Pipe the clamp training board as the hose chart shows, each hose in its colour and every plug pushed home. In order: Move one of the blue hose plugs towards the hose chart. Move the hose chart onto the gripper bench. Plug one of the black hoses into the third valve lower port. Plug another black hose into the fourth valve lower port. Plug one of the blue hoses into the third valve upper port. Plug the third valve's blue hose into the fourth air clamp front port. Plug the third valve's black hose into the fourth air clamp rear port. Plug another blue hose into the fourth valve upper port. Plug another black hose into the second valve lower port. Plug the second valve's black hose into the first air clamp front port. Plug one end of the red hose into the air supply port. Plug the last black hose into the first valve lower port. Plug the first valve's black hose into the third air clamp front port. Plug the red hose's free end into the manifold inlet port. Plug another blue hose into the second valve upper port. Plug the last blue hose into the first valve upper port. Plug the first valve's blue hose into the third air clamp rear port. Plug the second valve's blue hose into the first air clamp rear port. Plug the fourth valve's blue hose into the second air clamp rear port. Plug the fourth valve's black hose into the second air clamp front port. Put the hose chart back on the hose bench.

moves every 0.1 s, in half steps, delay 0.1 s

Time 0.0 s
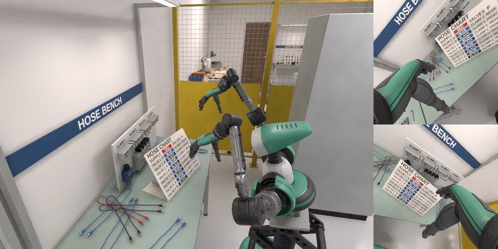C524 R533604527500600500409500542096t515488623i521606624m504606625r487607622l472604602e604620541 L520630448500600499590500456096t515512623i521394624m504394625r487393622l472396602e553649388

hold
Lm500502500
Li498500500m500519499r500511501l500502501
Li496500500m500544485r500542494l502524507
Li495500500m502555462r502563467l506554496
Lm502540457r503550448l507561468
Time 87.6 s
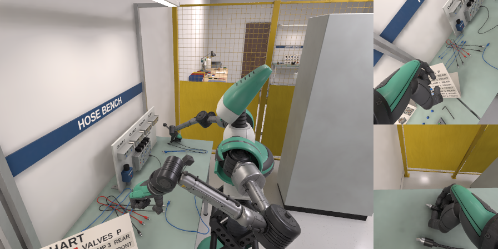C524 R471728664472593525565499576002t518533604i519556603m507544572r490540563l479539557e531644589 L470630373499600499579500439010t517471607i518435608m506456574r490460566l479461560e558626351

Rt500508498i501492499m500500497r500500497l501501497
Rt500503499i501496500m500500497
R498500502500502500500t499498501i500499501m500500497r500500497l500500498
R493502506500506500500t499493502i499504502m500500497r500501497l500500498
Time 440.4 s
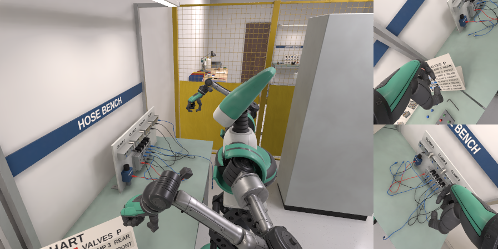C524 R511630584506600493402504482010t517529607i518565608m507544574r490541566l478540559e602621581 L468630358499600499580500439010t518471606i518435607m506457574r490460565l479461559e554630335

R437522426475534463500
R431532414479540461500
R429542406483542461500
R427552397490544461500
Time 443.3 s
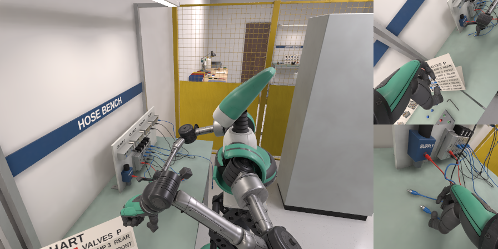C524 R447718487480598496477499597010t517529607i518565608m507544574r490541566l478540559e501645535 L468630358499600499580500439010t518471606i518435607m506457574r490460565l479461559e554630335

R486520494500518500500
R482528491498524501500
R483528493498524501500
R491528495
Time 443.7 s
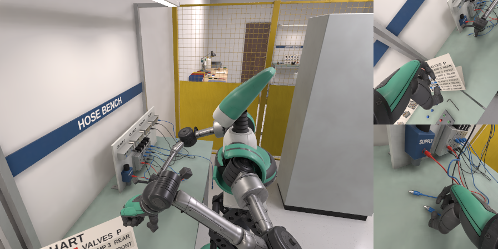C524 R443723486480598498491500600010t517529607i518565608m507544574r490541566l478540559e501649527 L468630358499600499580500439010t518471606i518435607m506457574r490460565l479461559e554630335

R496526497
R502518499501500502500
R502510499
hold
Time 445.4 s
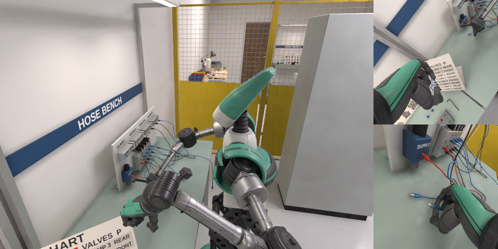C524 R443715485479598499493500600000t517536604i519556606m507544571r490540563l479540557e500646529 L468630358499600499580500439010t518471606i518435607m506457574r490460565l479461559e554630335

Ri503482490m500500497l500500498
Rm500500497r500500497l500501498
R500500500
Ri504482488m500500497r500501497l500501498
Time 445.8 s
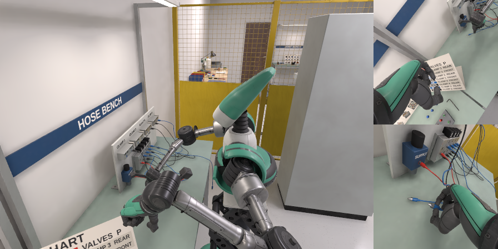C524 R443712486479598499493500600000t517536605i519556608m507544567r490540560l479540554e500645530 L468630358499600499580500439010t518471606i518435607m506457574r490460565l479461559e554630335

R502498499499500498500
R507492501494498496500
R513482500488494493500t504518490m500501498r500501498l500501498e502486528
R522470500480488487500
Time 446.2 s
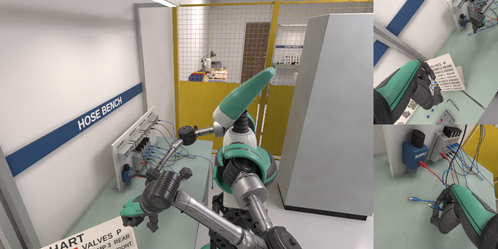C524 R444711485481598496492502600000t517536605i519556608m507544564r490541557l478541552e500644532 L468630358499600499580500439010t518471606i518435607m506457574r490460565l479461559e554630335

R530458497474484484500
R541444498466480481500r499501499
R551430500461478479500
R559422507459476480500
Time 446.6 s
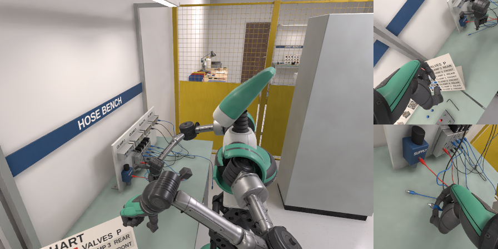C524 R451701484493597475482523596000t518536605i519556608m507545563r490542556l478542551e504641546 L468630358499600500580500439010t518471606i518435607m506457574r490460565l479461559e554629335

R561420515460478482500e545482587
R562418526463482485500e549480583
R558418532466484485500e553482576
R556420542471488487500e557484570
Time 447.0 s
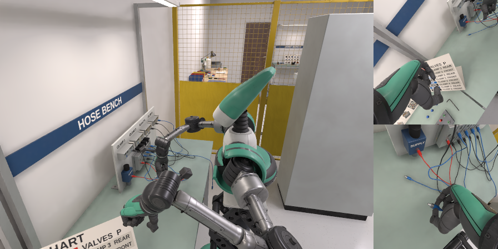C524 R464684486509587451473550583000t518536605i519556608m507545563r490542555l478542551e514638563 L468630358499600500580500439010t518471606i518435607m506457574r490460565l479461559e554629335

R551422551475492490500e559480565
R549424559478496491500
R548430566480500492500
R544436576483506493500
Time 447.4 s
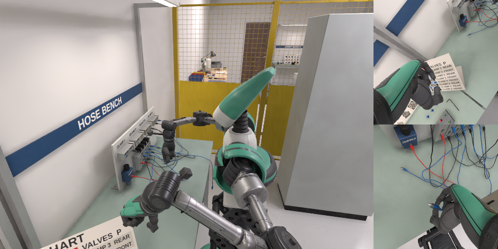C524 R475668496516576437473565572000t518536605i519556608m507545563r490542555l478542551e527634576 L468630358499600500580500439010t518471606i518435607m506457574r490460565l479461559e554630335

R540442585486510494500
R530446592487514497500
R519450598488520499500
R510462602493524504500
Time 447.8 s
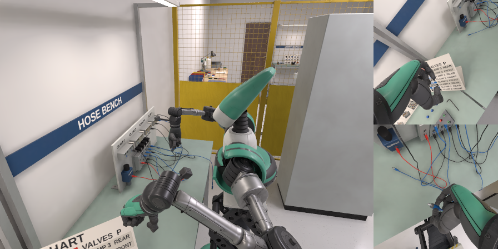C524 R482656513512569429480572567000t518536605i519556608m507545563r490542555l478542551e545629586 L468630358499600500580500439010t518471606i518435607m506457574r490460565l479461559e554630335

R502472604498528505500
R491486605504532507500
R479498604508534507500
R471508601512534507500
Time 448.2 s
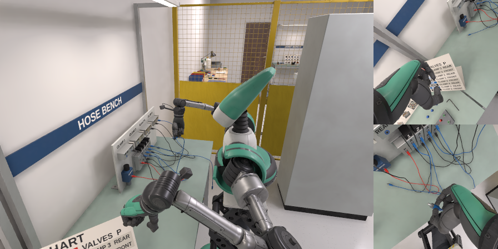C524 R481652535494569428491572569000t518536605i519556608m507545563r490542555l478542551e560626589 L468630358499600500580500439010t518471606i518435607m506457574r490460565l479461559e554630335

R465514597516532505500t503517491i504482487r500501500
R458522592521530506500
R454526587527530505500
R450532580531530505500
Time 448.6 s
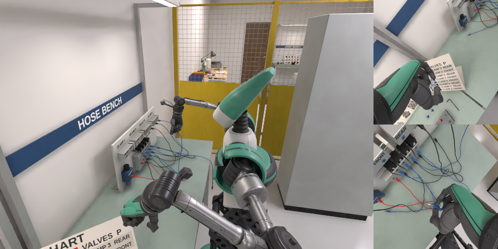C524 R473655555476576439505563577000t518536605i519556608m507545563r490543556l478542551e561626589 L468630358499600499580500439010t518471606i518435607m506457574r490460565l479461559e554630335

R446536576535528503500e464506495
R440538569538524504500
R432536567543522506500
R425536561546520507500
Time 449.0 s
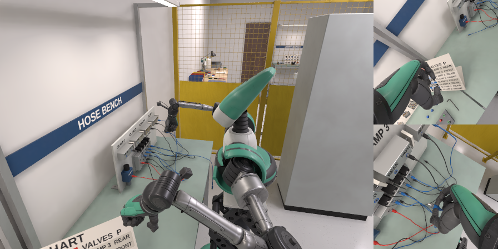C524 R461663571465587464518544588000t518536605i519556608m507545563r490543556l478542551e552628588 L468630358499600499580500439010t518471606i518435607m506457574r490460565l479461559e554630335

R419534553549518509500
R422528536547512510500
R430524521541508511500
R444516508532504511500
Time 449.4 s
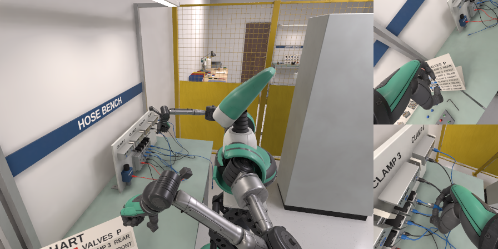C524 R446669583459591496526516595000t518536605i519556608m507545563r490543556l478542551e539632583 L468630358499600499580500439010t518471606i518435607m506457574r490460565l479461559e554630335

R458512501524502508500
R477504498
hold
R499498498501500502500
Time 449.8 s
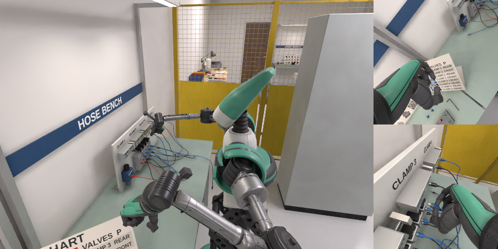C524 R438671584455589509527504596000t518536605i519556608m507545563r490543556l478542551e534634580 L468630358499600499580500439010t518471606i518435607m506457574r490460565l479461559e554630335

R499500498501500502500
R500500500
hold
hold
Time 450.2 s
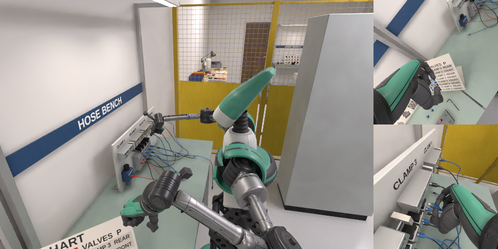C524 R438671584454588509528504596000t518536605i519556608m507545563r490543556l478542551e534634580 L468630358499600499580500439010t518471606i518435607m506457574r490460565l479461559e554630335

Ri504482486
hold
R494500501
R487500502
R486500503
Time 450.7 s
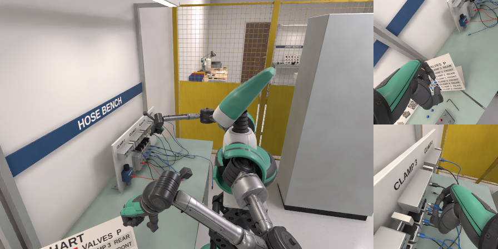C524 R437672584454588509527504596000t518536605i519556607m507545563r490543556l478542551e533634580 L468630358499600499580500439010t518471606i518435607m506457574r490460565l479461559e554630335

R486500503
R489500501
R492498502
R494498501
